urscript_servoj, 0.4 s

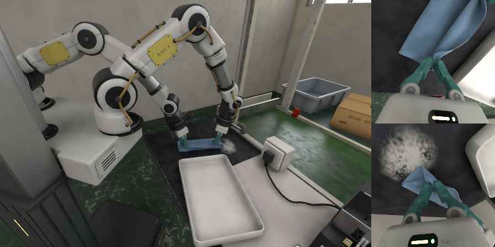R joints 46 48 -2 103 8 40 36, 315 -443 40, -9 19 -98, -100 -2 9, 2. L joints -63 59 7 81 -12 25 35, 253 -314 39, 9 -25 -97, -66 -74 13, 2. Torso joints 635. Camera -322 -505 522, 81 26 -53, 31 -95 0
servoj([0.7960, 0.8438, -0.0426, 1.8000, 0.1395, 0.7063, 0.6200]) # right
rq_move(248) # right
servoj([-1.1060, 1.0335, 0.1229, 1.4174, -0.2009, 0.4338, 0.6130]) # left
rq_move(248) # left
set_torso([0.635])

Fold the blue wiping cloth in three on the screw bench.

servoj([0.6583, 0.9067, -0.1307, 1.7309, 0.2713, 0.7221, 1.0253]) # right
rq_move(255) # right
servoj([-1.1163, 1.0629, 0.0362, 1.3908, -0.0552, 0.4467, 0.8936]) # left
rq_move(255) # left
